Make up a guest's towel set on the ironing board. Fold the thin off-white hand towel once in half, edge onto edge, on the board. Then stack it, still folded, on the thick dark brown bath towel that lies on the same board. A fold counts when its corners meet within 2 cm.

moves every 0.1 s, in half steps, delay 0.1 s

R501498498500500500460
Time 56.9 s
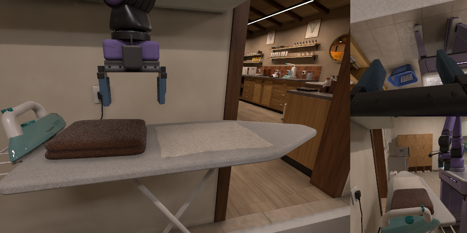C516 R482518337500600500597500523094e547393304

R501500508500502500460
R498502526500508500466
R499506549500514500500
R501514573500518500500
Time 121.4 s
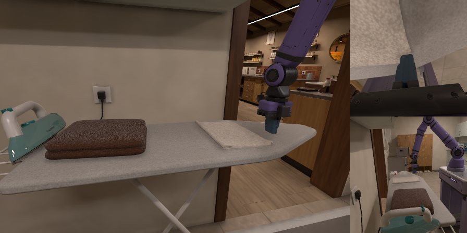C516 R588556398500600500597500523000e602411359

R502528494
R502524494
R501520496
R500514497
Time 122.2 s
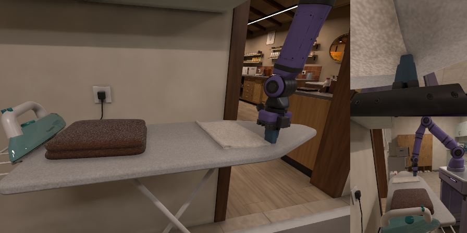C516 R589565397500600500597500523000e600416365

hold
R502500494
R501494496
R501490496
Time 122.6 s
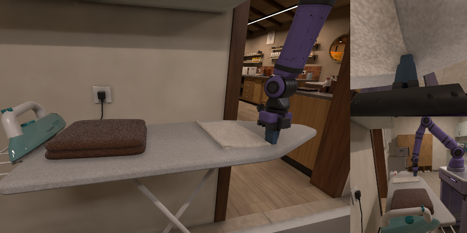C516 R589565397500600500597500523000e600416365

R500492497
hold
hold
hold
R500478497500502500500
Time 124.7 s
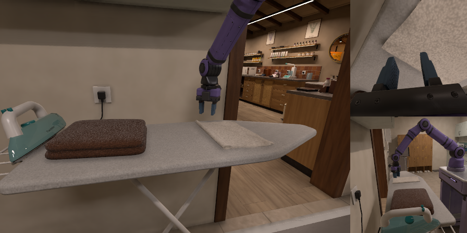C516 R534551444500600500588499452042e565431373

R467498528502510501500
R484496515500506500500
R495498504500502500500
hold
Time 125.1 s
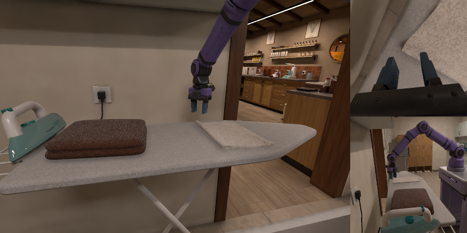C516 R529551448501600500585499447042e562435375

hold
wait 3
R504498498
hold
hold
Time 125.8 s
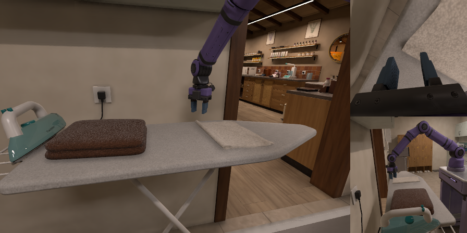C516 R530551448500600500585500447042e562435375

hold
R497512500
R496530502
R498544503
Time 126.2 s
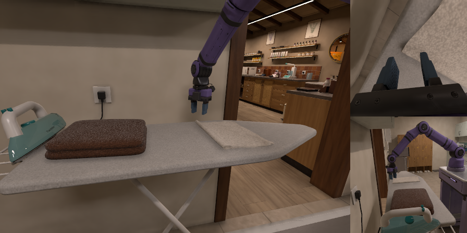C516 R529555449500600500585500447042e562437376

R500548503
R502540501
R500528497
R500518497
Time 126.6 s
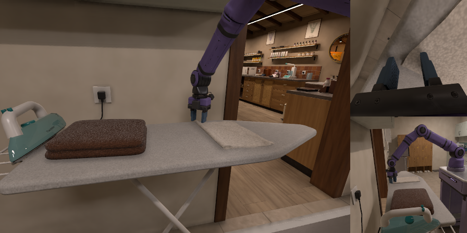C516 R529564449500600500585500447042e560443379

R502516494500500500495
R505510494
R508506493500500500487
R510506490
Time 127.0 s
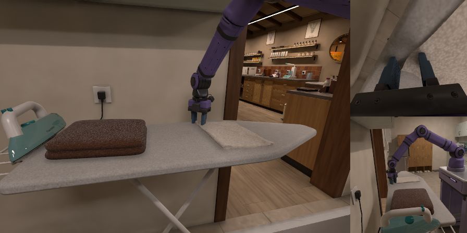C516 R531565448501600500585499447025e560443379

R509506492500500503490
R513506489499500502490
R510506490500500500493
R513506489500500500493
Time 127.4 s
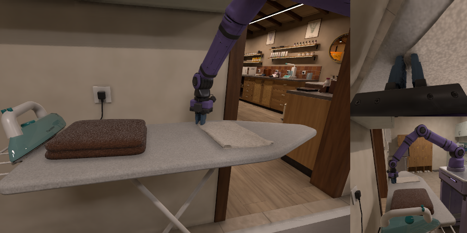C516 R532565447501600500585500447005e561442379

R509506492
R509504492
R506502492
R498494489497496498500
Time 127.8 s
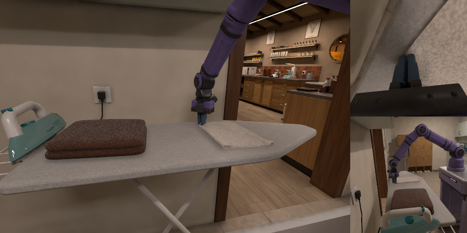C516 R533565446500600501585500448004e562441378

R488486486496490495500
R475480487496486492500
R467478488496482492495
R458482486495478489500
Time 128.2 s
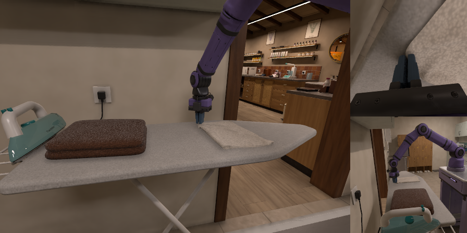C516 R528562444505600498590494457003e558440376

R453488486495476486500
R447494484493476485500e458520494
R449496482495476484500e458520494
R447498478497476483500
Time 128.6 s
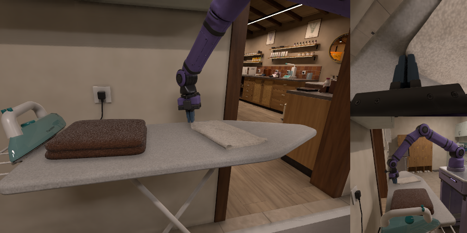C516 R518560441517598496595482475003e549443374

R441498476497476483500
R439496478497474483500
R439492478498474486500
R430482473500474490500
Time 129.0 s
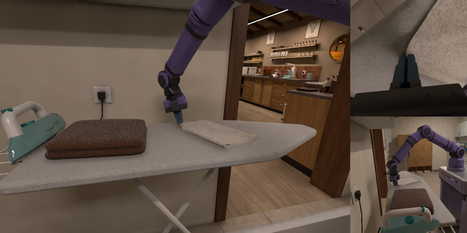C516 R504560436529596498595471493003e537447370

R424472472500476493500
R426466473501478496500
R425462474501478498500
R425466474500480500500
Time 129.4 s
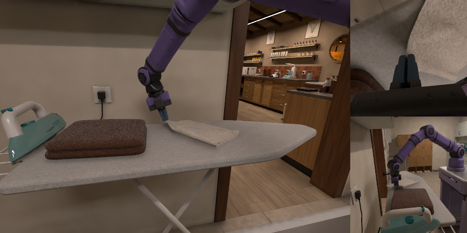C516 R487553430533594504594467510003e528447364

R423472473498480499500
R425482470500480497500
R423488466501482498500
R420494464501482498500
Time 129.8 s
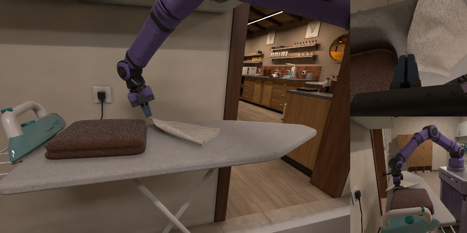C516 R470549424533594509591466524003e520450359

R417496461501482498500
R421496459501484498500
R433498463500486500500
R448498469500488500500
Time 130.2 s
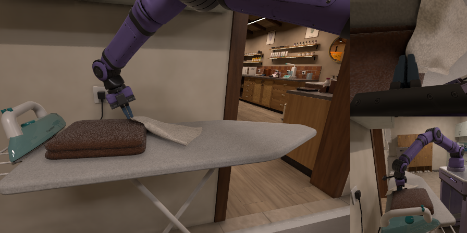C516 R453549416533594513587465535003e511456353

R468498479500492500500
R485496489
hold
hold
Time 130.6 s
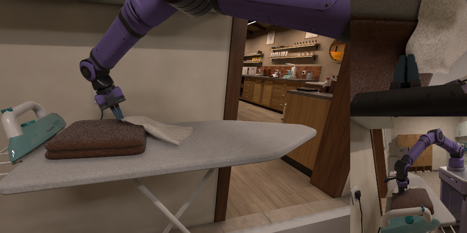C516 R448549413532594514586465538003e509458352

hold
R501498498
hold
R500498497500498500500
R489496492500496500500
R475498484501494498500
R460498470503490500500
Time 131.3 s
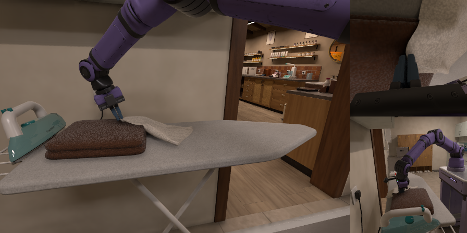C516 R446549412532593515585464539003e507460350

R450498460500488500500
R444494454500486500500
R445498450501484498500
R446498445501484498500
